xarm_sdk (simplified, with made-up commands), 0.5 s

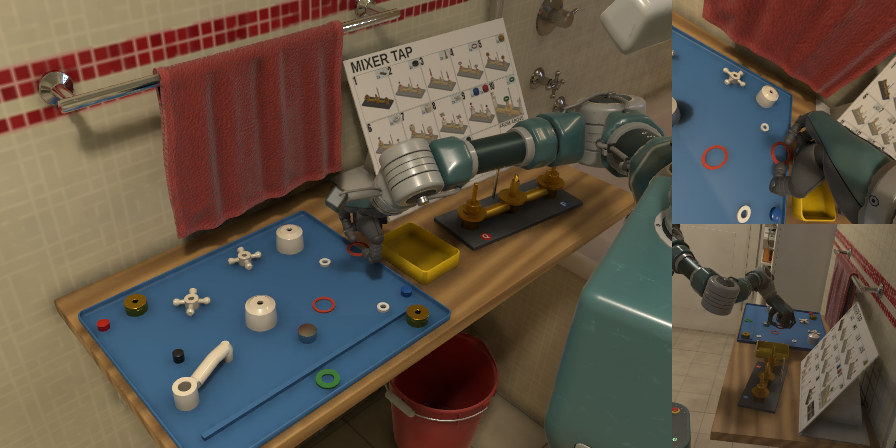R 505 -220 62, 0 0 -100, 88 -47 0, 19, tips 17 22 107, 18 66 108, 6 45 65, -10 41 58, -22 41 52. Base. Camera 49 486 698, 48 -67 -57, -81 -58 1
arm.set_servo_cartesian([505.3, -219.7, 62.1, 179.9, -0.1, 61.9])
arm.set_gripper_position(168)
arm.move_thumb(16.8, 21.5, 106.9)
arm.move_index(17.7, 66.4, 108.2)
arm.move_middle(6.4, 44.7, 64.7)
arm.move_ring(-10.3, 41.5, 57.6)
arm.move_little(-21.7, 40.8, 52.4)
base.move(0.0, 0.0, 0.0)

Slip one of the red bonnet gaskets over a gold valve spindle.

arm.set_servo_cartesian([481.5, -289.8, 97.7, 180.1, 0.0, 56.4])
arm.set_gripper_position(34)
arm.move_thumb(16.6, 23.5, 105.6)
arm.move_index(17.6, 62.4, 106.4)
arm.move_middle(6.4, 44.8, 64.6)
arm.move_ring(-9.9, 41.2, 58.2)
arm.move_little(-21.1, 40.0, 52.9)
